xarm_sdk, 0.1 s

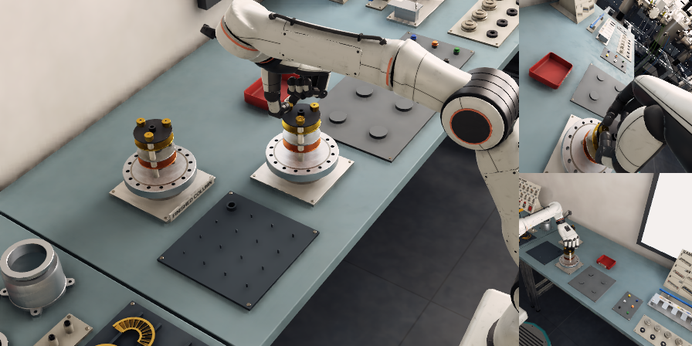R 635 -129 149, 1 -1 -100, -21 -98 0, 1, tips 21 49 154, 26 80 156, 9 61 94, -14 58 84, -30 57 76. Base. Camera 3 968 1079, 41 -63 -66, -86 -51 -5
arm.set_servo_cartesian([634.8, -129.1, 148.9, 179.8, -0.6, -11.9])
arm.set_gripper_position(5)
arm.move_thumb(20.9, 48.5, 154.2)
arm.move_index(25.9, 80.0, 156.2)
arm.move_middle(9.4, 61.2, 94.3)
arm.move_ring(-13.8, 57.6, 84.2)
arm.move_little(-30.1, 57.5, 75.9)
base.move(0.0, 0.0, 0.0)

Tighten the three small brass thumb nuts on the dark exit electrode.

arm.set_servo_cartesian([634.7, -128.2, 147.6, 179.9, 0.1, -23.0])
arm.set_gripper_position(0)
arm.move_thumb(28.1, 68.5, 144.2)
arm.move_index(29.9, 61.4, 144.9)
arm.move_middle(9.3, 61.1, 91.7)
arm.move_ring(-13.8, 58.3, 81.5)
arm.move_little(-30.0, 58.4, 72.9)
base.move(0.0, 0.1, 0.0)
